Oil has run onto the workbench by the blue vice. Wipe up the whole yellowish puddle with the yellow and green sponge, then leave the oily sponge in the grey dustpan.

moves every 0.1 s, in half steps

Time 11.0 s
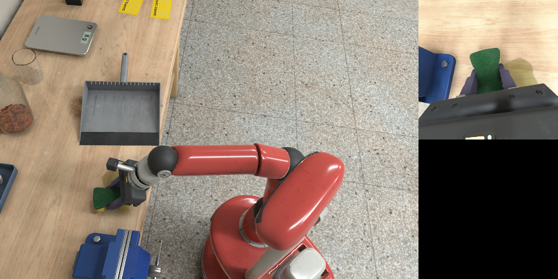C557 R456740343437577486478500598044e578713365

hold
hold
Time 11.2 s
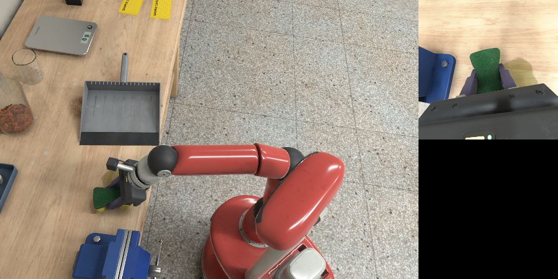C557 R456739344437577486478500598044e578713365

hold
R500498500
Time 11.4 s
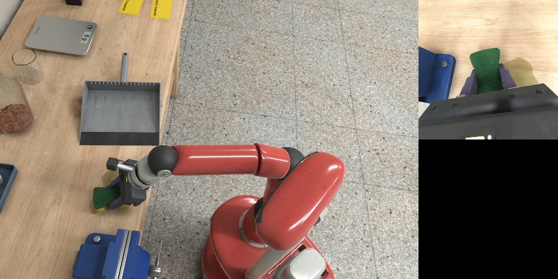C557 R456739344437577486478500598043e578713365

hold
R502498501
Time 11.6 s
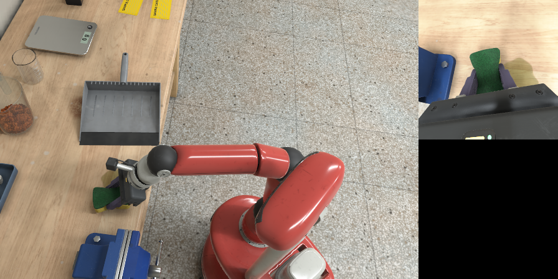C557 R456739344437577486478500598044e577713365

hold
hold
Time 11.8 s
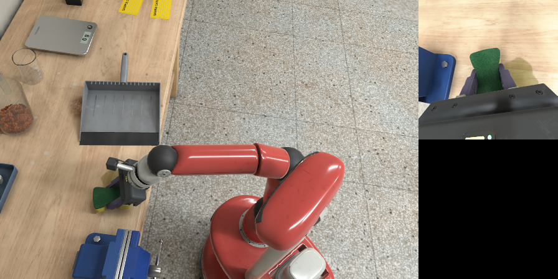C557 R456739344437577486478500597043e577713365

R500512504
R500524509
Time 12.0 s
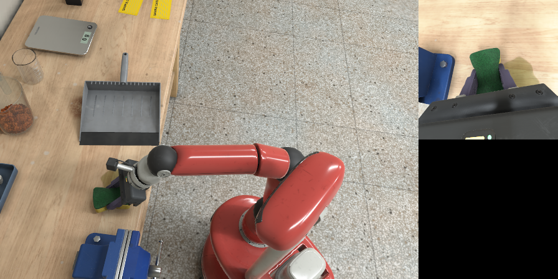C557 R456741344437577486478500597044e577713365

R497520525
R494508541
